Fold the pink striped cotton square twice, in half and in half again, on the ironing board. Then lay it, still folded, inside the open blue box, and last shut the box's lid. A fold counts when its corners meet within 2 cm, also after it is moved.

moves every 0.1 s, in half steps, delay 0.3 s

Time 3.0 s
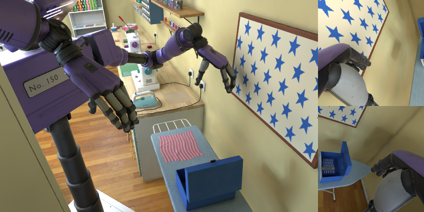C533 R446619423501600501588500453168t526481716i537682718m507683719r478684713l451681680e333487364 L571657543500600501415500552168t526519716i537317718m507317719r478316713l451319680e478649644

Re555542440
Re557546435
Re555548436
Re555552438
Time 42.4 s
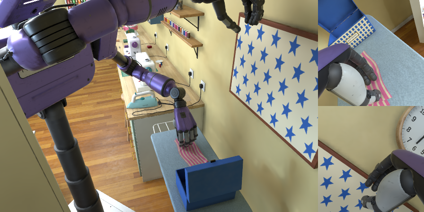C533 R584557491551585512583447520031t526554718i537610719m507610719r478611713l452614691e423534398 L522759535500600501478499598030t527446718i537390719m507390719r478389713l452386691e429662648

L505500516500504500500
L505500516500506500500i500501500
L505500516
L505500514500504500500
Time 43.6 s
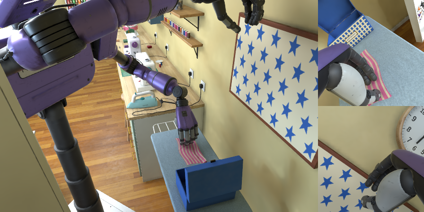C533 R584557491551585512583447520031t526554718i537610719m507610719r478611713l452614691e423534398 L524759540500600500484500599029t526446718i537390719m507390719r478389713l452386691e431659650

R492498501 L503444482500496500500t500499500
L502452480
L501472488
L500490498
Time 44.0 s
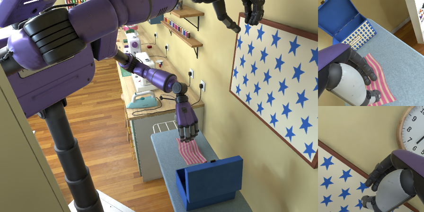C533 R584557491551585512583447520031t526554718i537610719m507610719r478611713l452614691e423534398 L524748538501600500482500598031t526447718i537390719m507390719r478389713l452386691e432657652

hold
hold
L502498472500498500500t500504500i500495500m500496500r500496500l500495500
L507498437t500508500i500492500m500492500r500493500l500492500
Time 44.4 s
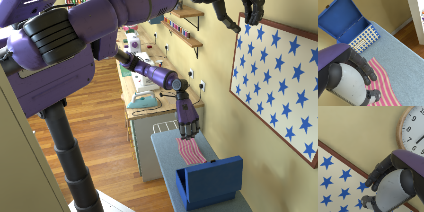C533 R584557491551585512583447520031t526554718i537610719m507610719r478611713l452614691e423534398 L525743535500600501482499598030t526446718i537390719m507390719r478389713l452386691e434656651

L513496413500498500500
L519492404
L517492404498498496500
L513492411496496496500e541556411
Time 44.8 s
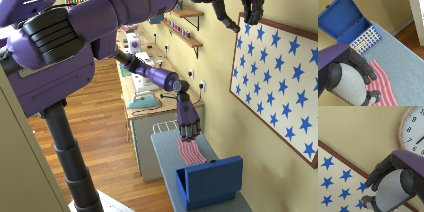C533 R584557491551585512583447520031t526554718i537610719m507610719r478611713l452614691e423534398 L527744524499600501481498598044t526453718i537383719m507383719r478383713l452379691e440661644

L510492419e532552417
L509492429
L509494439
L508496449494498496500
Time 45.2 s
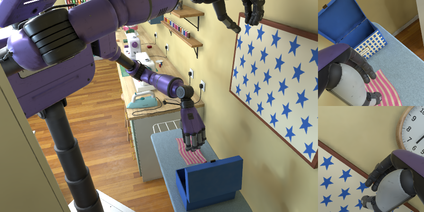C533 R584557491551585512583447520031t526554718i537610719m507610719r478611713l452614691e423534398 L530743507498600503479497598045t526454718i537383719m507382720r478382713l452378691e449670629

L502496472
L497496492
hold
hold
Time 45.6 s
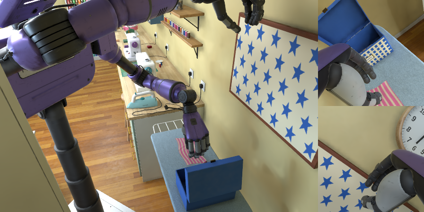C533 R584557490551585512583447520031t526554718i537610719m507610719r478611713l452614691e423534398 L533743494499600502478498598045t526454718i537382719m507382720r478382713l452378691e453674621

hold
hold
L500498500
hold
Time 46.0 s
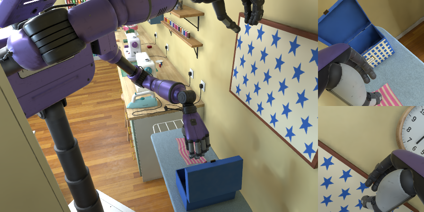C533 R584557491551585512583447520031t526554718i537610719m507610719r478611713l452614691e423534398 L533743494500600500478500598045t526454718i537382719m507382720r478382713l452378691e451674622

L498498500
hold
hold
hold
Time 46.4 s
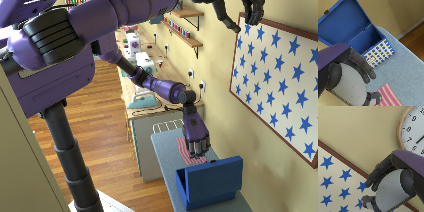C533 R584557491551585512583447520031t526554718i537610719m507610719r478611713l452614691e423534398 L533743494500600500478500598045t526454718i537382719m507382720r478382713l452378691e452675621

L498520496502498498500r500499500
L495542490504498498500
L495552488
L497548490502498498500
L496542496
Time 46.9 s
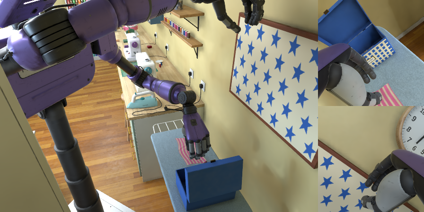C533 R583557491551585512583447520031t526554718i537610719m507610719r478611713l452614691e423534398 L533746493500600501477499597046t526454718i537382719m507382720r478381713l452378691e451676619

L494538498
L496530502
L496522502
L498510502
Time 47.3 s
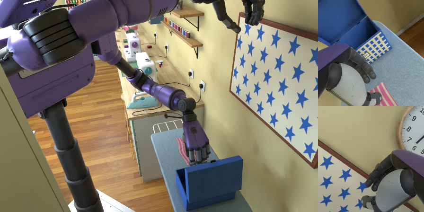C533 R584557490551585512583447520031t526554718i537610719m507610719r478611713l452614691e423534398 L533756491500600503477497597046t526454718i537382719m507382720r478381713l452378691e450679616

Li500498501
L498506504502500498500i500497501
hold
Lt500496500i500501501m500504500r500505500l500504500
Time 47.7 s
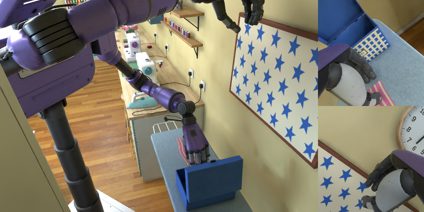C533 R583557491551585512583447520031t526554718i537610719m507610719r478611713l452614691e423534398 L533759490501600502477499597045t526454718i537384719m507382719r478381713l452378691e449679616

L498506506t500495500i500503501m500505500r500506500l500505500
L497506508m500505500r500506500l500505500e510510473
L497508512t500496500i500506500m500505500r500506500l500505500
L495508512t500496500i500507499m500505500r500506500l500505500
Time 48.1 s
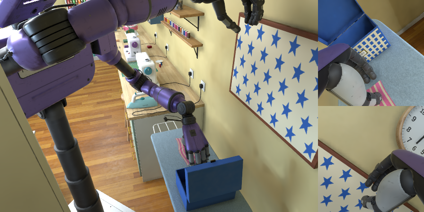C533 R583557491551585512583447520031t526554718i537610719m507610719r478611713l452614691e423534398 L533759490502600501477499597041t526452718i537385719m507384719r478384713l452380691e449679616

L495508512t500496500i500508499m500505500r500506500l500505500
L495508510t500496500i500507500m500505500r500506500l500505500
L495508512t500496500m500505500r500506500l500505500
L493508513t500496500i500506500m500505500r500506500l500505500
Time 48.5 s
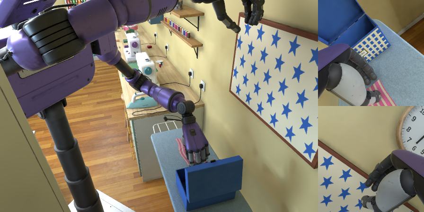C533 R583557491551585512583447520031t526554718i537610719m507610719r478611713l452614691e423534398 L533759491502600501477499597030t526447718i537389720m507391719r478392713l452387691e448680617

L493508513t500496500i500508499m500505500r500506500l500505500
L495508512t500496500i500508499m500506500r500506500l500505500
L495508512t500496500i500507499m500506500r500506500l500505500
L495508512t500496500i500506500m500506500r500506500l500505500
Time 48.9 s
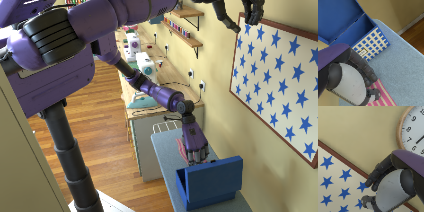C533 R583557490551585512583447520031t526554718i537610719m507610719r478611713l452614691e423534398 L532759493502600501477499597020t526442718i537395720m507397720r478399713l452393691e447679618

L495508510t500496500i500506500m500506500r500506500l500505500
L495508512t500496500i500507499m500506499r500506499l500505500
L495508512t500495500i500508499m500506499l500505500
L495508512t500495500i500507500m500505500l500505500
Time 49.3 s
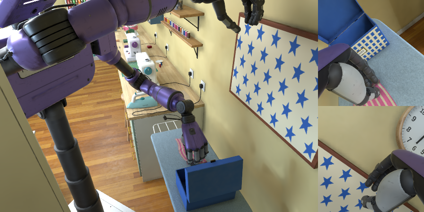C533 R583557491551585512583447520031t526554718i537610719m507610719r478611713l452614691e423534398 L532759494502600501477499597007t527437718i537401720m507405720r478407713l452400691e447679619

L495508512t499495500i500506500l500504500
L495508512t499495500i499506499
Lt500494500
L495508508t500493499
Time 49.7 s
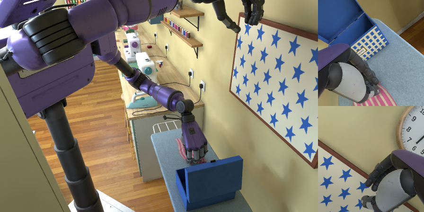C533 R584557491551585512583447520031t526554718i537610719m507610719r478611713l452614691e423534398 L532759495502600501477499597000t527431718i537407721m507412719r478412712l451406691e446678620

Lt501492497i499508497m500502499
Lt502479492i499515494m500505497
Lt504467487i498522491m500509495
Lt504464485i498525490m501509495
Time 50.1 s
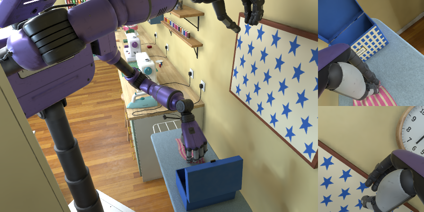C533 R583557491551585512583447520031t526554718i537610719m507610719r478611713l452614691e423534398 L531759496502600502477499597000t526429719i537407721m507412720r478412712l451408691e446678620

hold
L493496511500500500500
L491476517496500500500
L494456521494500500500i495523491
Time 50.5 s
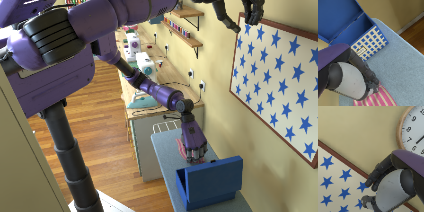C533 R584557491551585512583447520031t526554718i537610719m507610719r478611713l452614691e423534398 L532759496502600502477499597000t526425717i539407721m507413719r478412712l451408691e446678620

L496448520494500502500
L497462516496500502500
L496486506t505471488
L498500502
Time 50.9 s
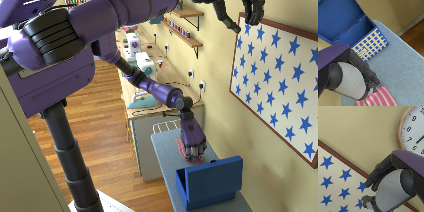C533 R583557491551585512583447520031t526554718i537610719m507610719r478611713l452614691e423534398 L531751499502600498476503597000t525422716i538409721m508414719r478412712l451408691e445674627

Lt505471488
hold
Lt501506502i499501498m500496500r500496500l501496500
hold
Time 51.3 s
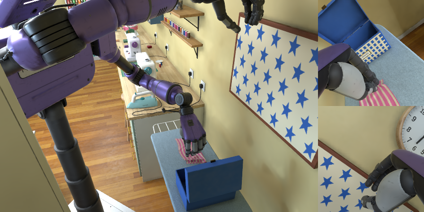C533 R584557491551585512583447520031t526554718i537610719m507610719r478611713l452614691e423534398 L530750500501600497477503597000t525422716i538408721m507413719r478412712l451408691e445673628

L498498504
Lt502491496i499510496m500501499
L496498502t502488496
Lt501495498i500505499m500502500
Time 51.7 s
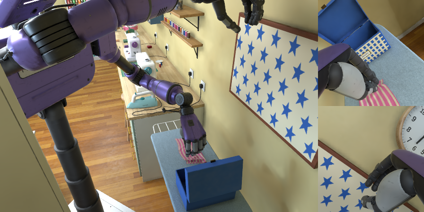C533 R584557491551585512583447520031t526554718i537610719m507610719r478611713l452614691e423534398 L530750500501600497477503597000t525424717i537406720m507409719r478408712l452404691e445673628

Lt501501500i500502500m500500501
L500498500t501501500i500501500m500499500
L501494490t501508501i500492501m500491501r500492501l499492501
L505488482502500500500t500522501i501480501m500479501r500482501l499484501
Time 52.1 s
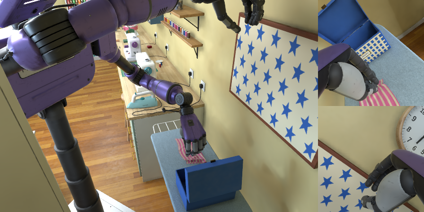C533 R584557491551585512583447520031t526554718i537610719m507610719r478611713l452614691e423534398 L530750500501600497477503597000t525426717i537407720m507410719r478408712l452404691e445673628

L506484473t500528500i500475500m500482499r500475501l500482500
L508484471504500500500t500522500i499481500m500480499r500483499l501488499
L506484471i499490499r500489499l501488499
L506486477502500500500t501503500l500490500e530516448
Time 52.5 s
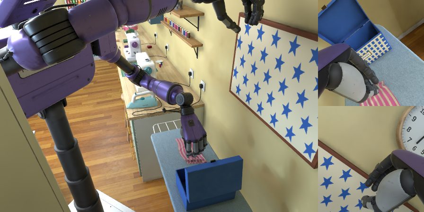C533 R584557491551585512583447520031t526554718i537610719m507610719r478611713l452614691e423534398 L532748496501600498477502597030t525446718i538389721m507392720r478390713l452389692e448674625

L503488482
L501490486i500500499
L499494492
hold
